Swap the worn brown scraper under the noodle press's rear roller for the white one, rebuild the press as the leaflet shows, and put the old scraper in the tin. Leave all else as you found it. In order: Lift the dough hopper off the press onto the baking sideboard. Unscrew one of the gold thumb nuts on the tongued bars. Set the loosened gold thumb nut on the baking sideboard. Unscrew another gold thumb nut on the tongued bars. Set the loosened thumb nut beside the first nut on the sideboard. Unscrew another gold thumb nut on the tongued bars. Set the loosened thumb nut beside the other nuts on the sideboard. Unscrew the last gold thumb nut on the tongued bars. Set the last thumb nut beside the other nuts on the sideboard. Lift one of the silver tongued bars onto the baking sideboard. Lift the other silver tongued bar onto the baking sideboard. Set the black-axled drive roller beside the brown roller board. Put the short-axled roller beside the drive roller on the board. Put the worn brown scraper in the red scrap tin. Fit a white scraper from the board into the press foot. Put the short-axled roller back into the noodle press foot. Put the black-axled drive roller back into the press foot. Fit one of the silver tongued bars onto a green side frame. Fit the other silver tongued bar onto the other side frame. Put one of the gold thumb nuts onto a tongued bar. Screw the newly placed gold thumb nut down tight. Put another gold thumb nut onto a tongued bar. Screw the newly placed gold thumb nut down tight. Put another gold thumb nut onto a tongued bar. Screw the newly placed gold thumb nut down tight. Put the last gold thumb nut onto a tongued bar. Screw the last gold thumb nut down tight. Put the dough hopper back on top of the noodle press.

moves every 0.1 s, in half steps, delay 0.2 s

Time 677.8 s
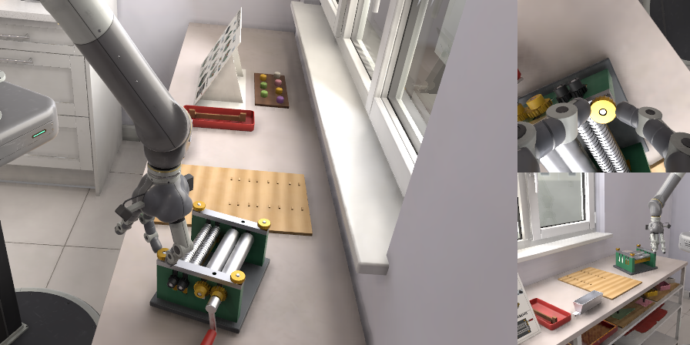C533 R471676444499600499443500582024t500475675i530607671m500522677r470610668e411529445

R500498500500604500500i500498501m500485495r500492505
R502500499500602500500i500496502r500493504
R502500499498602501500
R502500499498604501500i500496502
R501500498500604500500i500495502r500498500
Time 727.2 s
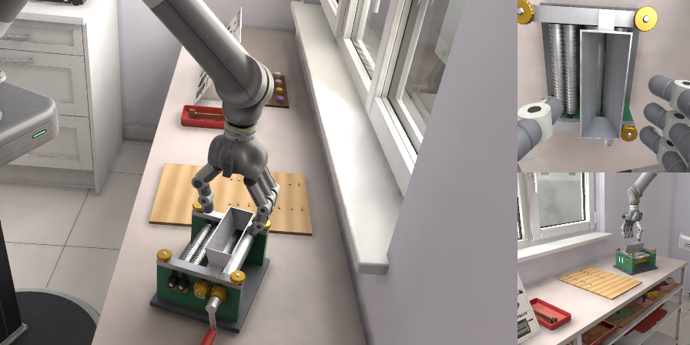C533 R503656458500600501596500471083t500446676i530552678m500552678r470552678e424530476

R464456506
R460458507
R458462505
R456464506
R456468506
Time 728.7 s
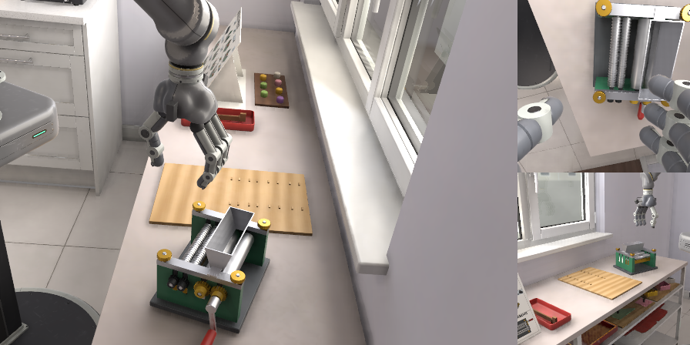C533 R478635461500600501596500471083t500446676i530552678m500552678r470552678e395514479

hold
hold
hold
hold
hold
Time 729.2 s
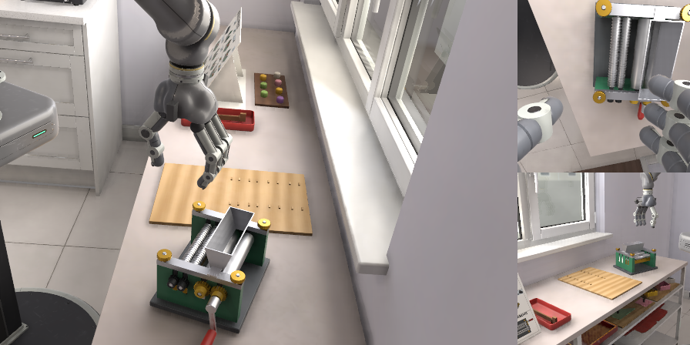C533 R478635461500600501596500471083t500446676i530552678m500552678r470552678e396514479

hold
hold
hold
hold
hold
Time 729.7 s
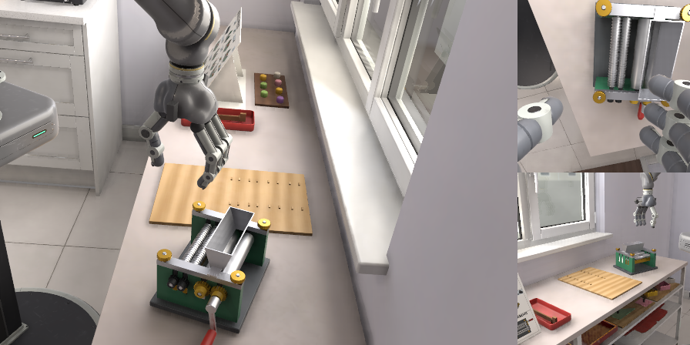C533 R478635461500600501596500471083t500446676i530552678m500552678r470552678e396514479

done
